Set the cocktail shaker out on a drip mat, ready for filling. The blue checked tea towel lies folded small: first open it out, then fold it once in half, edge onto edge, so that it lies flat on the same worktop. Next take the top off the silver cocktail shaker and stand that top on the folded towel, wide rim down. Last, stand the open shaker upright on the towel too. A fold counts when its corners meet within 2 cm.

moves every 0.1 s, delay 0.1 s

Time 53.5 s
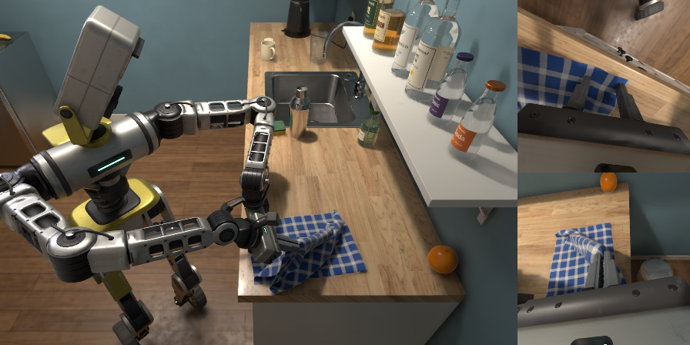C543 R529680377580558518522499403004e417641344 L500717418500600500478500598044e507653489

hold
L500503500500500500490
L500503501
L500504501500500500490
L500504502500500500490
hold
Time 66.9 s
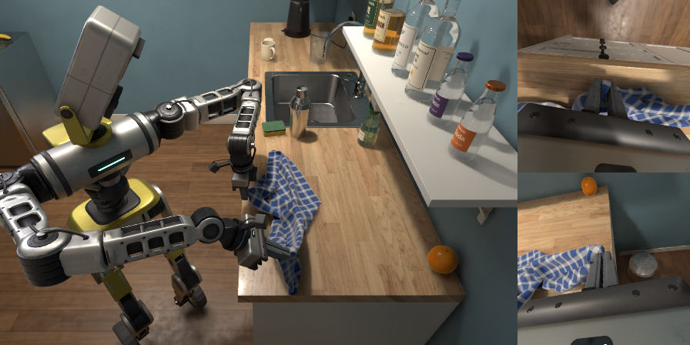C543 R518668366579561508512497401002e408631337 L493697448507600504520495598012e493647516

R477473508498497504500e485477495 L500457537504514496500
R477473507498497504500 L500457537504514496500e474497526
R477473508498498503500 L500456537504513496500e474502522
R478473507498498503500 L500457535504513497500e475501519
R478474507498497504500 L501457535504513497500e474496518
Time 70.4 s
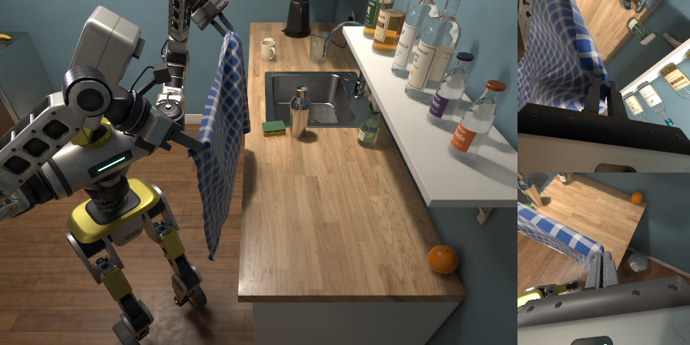C543 R476603380564571530557482420002e386603337 L486602513567571479572444541012e431631541

hold
hold
hold
hold
hold
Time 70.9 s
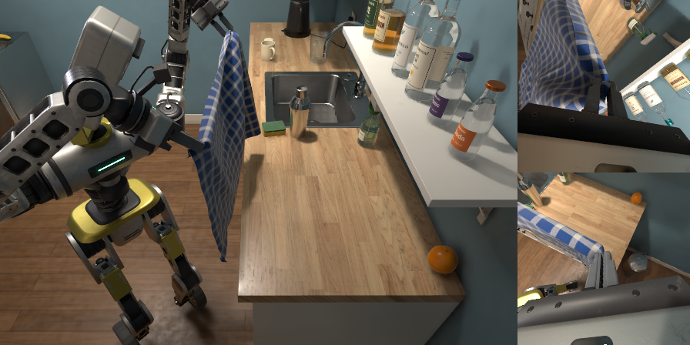C543 R476603380564571530557482420002e386603337 L486602513567571479572444541012e431631541

hold
hold
hold
hold
hold
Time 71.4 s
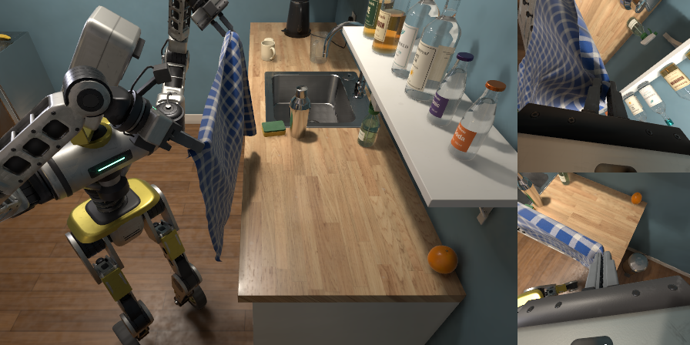C543 R476603380564571530557482420002e386603337 L486602513567571479572444541012e431631541

hold
hold
hold
hold
hold
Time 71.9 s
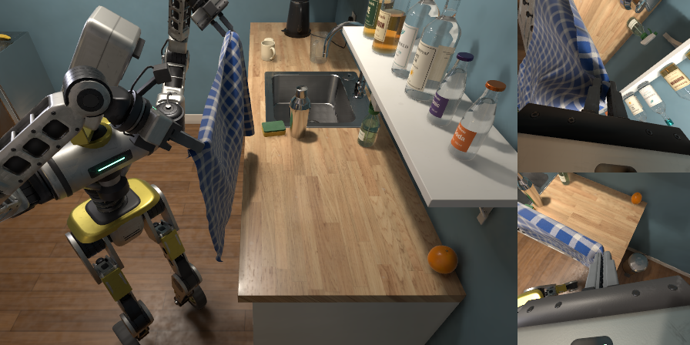C543 R476603380564571530557482420002e386603337 L486602513567571479572444541012e431631541

hold
hold
hold
hold
hold
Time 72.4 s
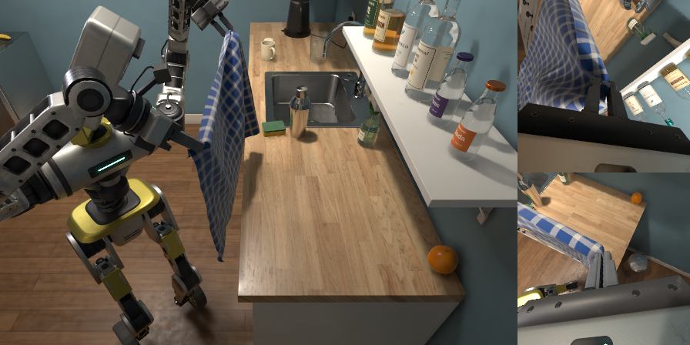C543 R476603380564571530557482420002e386603337 L486602513567571479572444541012e431631541

hold
hold
hold
hold
hold
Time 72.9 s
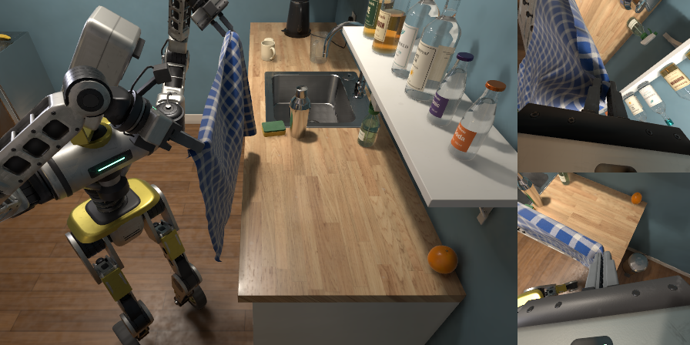C543 R476603380564571530557482420002e386603337 L486602513567571479572444541012e431631541

hold
hold
hold
hold
hold
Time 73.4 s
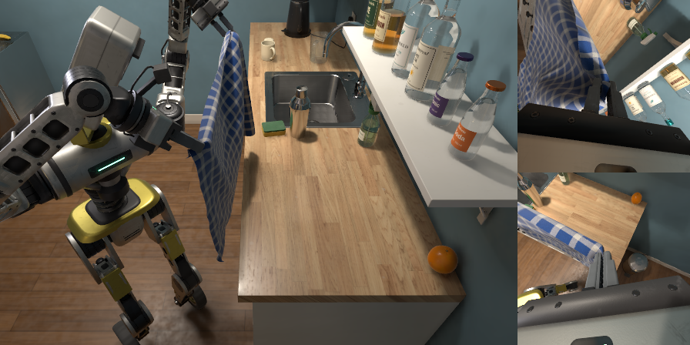C543 R476603380564571530557482420002e386603337 L486602513567571479572444541012e431631541

hold
hold
hold
hold
hold
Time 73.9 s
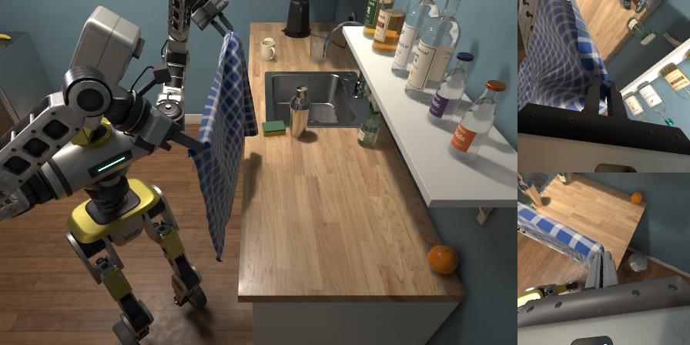C543 R476603380564571530557482420002e386603337 L486602513567571479572444541012e431631541

hold
hold
hold
hold
hold
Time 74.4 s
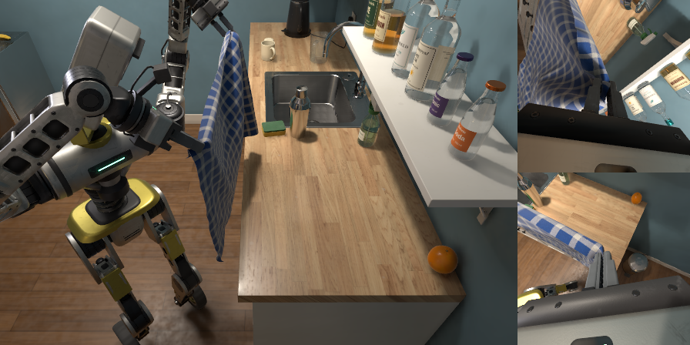C543 R476603380564571530557482420002e386603337 L486602513567571479572444541012e431631541

hold
hold
hold
hold
hold
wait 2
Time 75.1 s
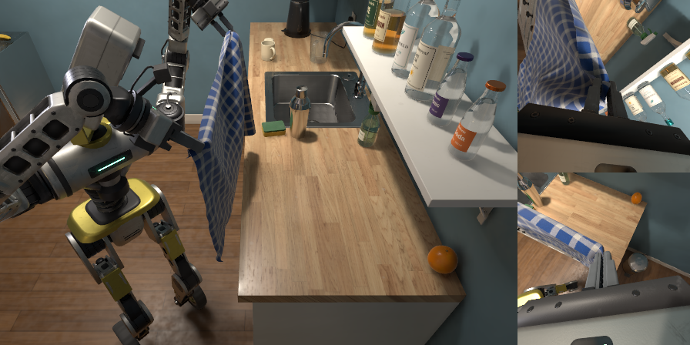C543 R476603380564571530557482420002e386603337 L486602513567571479572444541012e431631541

hold
hold
hold
hold
hold
